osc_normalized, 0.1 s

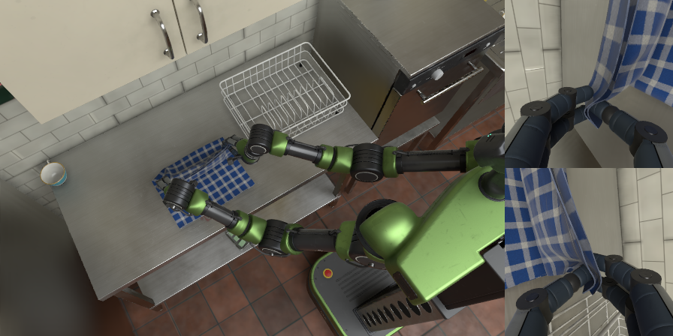R 654 351 1040, 75 26 -60, 63 -2 78, 0, tips 0 -4 145, 12 7 148, -12 2 147. L 641 619 1041, 81 14 -57, -58 0 -82, 0, tips 0 8 145, 12 -4 147, -12 -4 146. Camera 12 596 2360, 36 -19 -91, -51 -86 -3

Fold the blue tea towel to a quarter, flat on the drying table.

[-0.041, 0.001, -0.039, -0.011, 0.028, -0.015, 1.00, 0.000, 0.000, 0.000, 0.000, 0.000, 0.000, 0.000, 0.000, 0.000, -0.044, 0.001, -0.035, 0.012, 0.027, -0.023, 1.00, 0.000, 0.000, 0.000, 0.000, 0.000, 0.000, 0.000, 0.000, 0.000]
